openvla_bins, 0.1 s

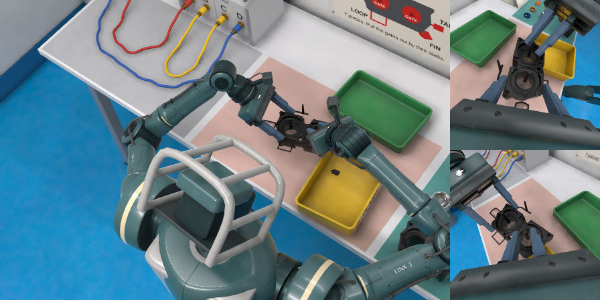R 231 -52 1733, -27 -17 95, 87 -47 16, 23. L 153 -69 1778, 76 55 35, -37 81 -46, 73. Base. Camera 1594, -14 -53 -83

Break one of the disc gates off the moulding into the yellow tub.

128 128 128 128 128 128 53 128 128 128 128 128 128 148 128 128 128
